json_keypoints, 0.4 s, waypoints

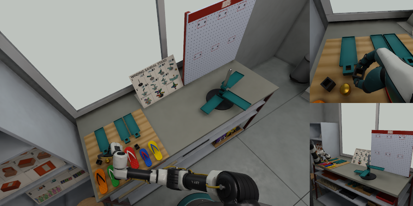R 641 -434 79, 57 5 -82, 9 -100 0, 23, tips 15 28 125, 24 66 126, 7 66 125, -10 42 56, -22 42 51. Base. Camera 217 -110 1025, 11 -60 -79, -99 -3 -12
{"arm": {"points": [572.1, -440.1, 177.5, 639.0, -412.2, 79.5, 643.0, -454.9, 79.4], "thumb": [15.2, 28.0, 124.5], "index": [24.1, 65.8, 125.7], "middle": [6.5, 66.1, 125.3], "ring": [-10.4, 41.9, 56.0], "little": [-21.8, 41.6, 50.7]}, "base": [0.0, 0.0, 0.000]}

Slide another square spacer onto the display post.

{"arm": {"points": [571.5, -441.1, 193.6, 639.0, -420.5, 95.5, 641.6, -448.3, 95.4], "thumb": [17.1, 46.1, 119.5], "index": [22.6, 56.5, 122.7], "middle": [6.1, 57.5, 122.4], "ring": [-10.5, 41.8, 56.4], "little": [-21.3, 41.6, 50.5]}}
